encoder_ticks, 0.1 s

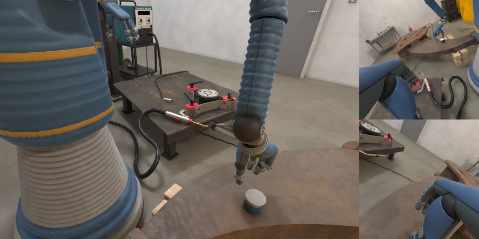R joints 99 36 -28 109 -43 60 15, 384 -659 180, 0 0 -100, 99 -16 0, 70, tips 26 26 198, 42 122 200, 11 122 200, -19 64 106. L joints 143 30 -5 102 26 -42 -115, 590 371 527, -1 0 -100, -29 96 0, 154, tips 26 17 196, 37 -167 198, 7 -168 200, -22 -169 194. Torso joints 121. Camera -245 -802 744, 68 53 -50, 63 -77 4
3174,2459,1725,3289,1561,2732,2223,70,26,26,198,42,122,200,11,122,200,-19,64,106,3678,2386,1991,3211,2339,1565,735,154,26,17,196,37,-167,198,7,-168,200,-22,-169,194,121

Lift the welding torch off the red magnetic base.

3185,2399,1765,3336,1623,2726,2183,66,27,30,198,42,119,200,11,119,199,-19,65,105,3678,2386,1992,3211,2339,1565,735,154,26,17,196,37,-167,199,7,-168,200,-22,-169,194,121
